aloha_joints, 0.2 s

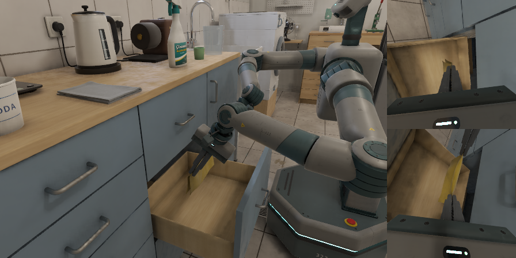R joints 92 -21 -103 91 -131 60 21, 482 397 610, 43 51 -74, 82 13 56, 2. L joints -42 74 46 120 71 -70 -71, 481 586 610, 50 0 -87, 87 0 50, 3. Torso joints 364. Camera 162 1216 1085, 41 -82 -41, -90 -44 -2
[-0.725, 1.288, 0.797, 2.098, 1.242, -1.221, -1.236, 0.02, 1.608, -0.371, -1.805, 1.580, -2.281, 1.051, 0.369, 0.02, 0.364]

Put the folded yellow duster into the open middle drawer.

[-0.720, 1.289, 0.804, 2.098, 1.249, -1.233, -1.238, 0.00, 1.615, -0.368, -1.799, 1.583, -2.273, 1.052, 0.366, 0.00, 0.344]
